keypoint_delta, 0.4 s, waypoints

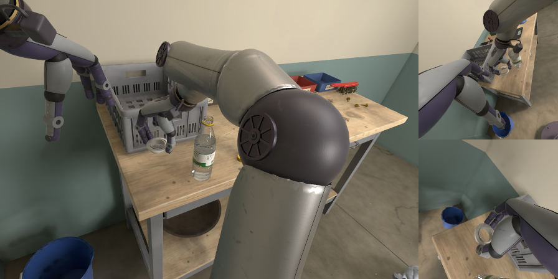R -96 385 501, 0 100 2, -87 -1 50, 53, tips 17 12 137, 25 82 138, 6 82 137, -11 29 85. L -192 221 350, 0 100 0, -27 0 -96, 106, tips 17 12 136, 28 -115 137, 5 -116 138, -18 -116 134. Camera 535, 7 58 81, 99 -11 0

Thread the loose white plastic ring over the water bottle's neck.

R531411511488499507515500491t501521497i499489498m500488497r500498492 L500500500
